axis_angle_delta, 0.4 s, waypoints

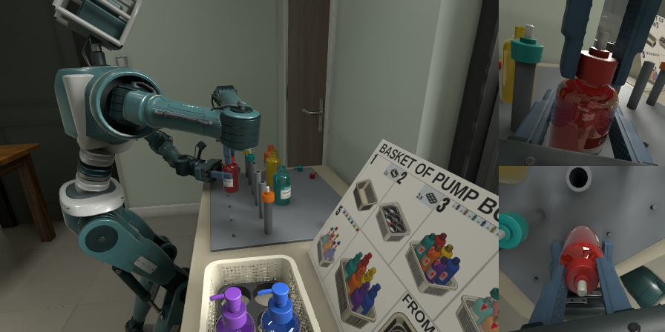R 334 -219 943, 0 0 -100, -73 -68 1, 31. L 338 -227 895, 50 -86 0, -86 -50 0, 53. Base. Camera -114 -1010 1241, 52 78 -34, 82 -57 -4

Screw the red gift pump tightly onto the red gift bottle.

right position: 0.0 0.1 0.0; rotation: 0.03 -0.04 -1.00 9.8; gripper: 2.6
left position: 0.1 0.0 0.0; rotation: 0.23 -0.12 0.96 0.7; gripper: 4.3
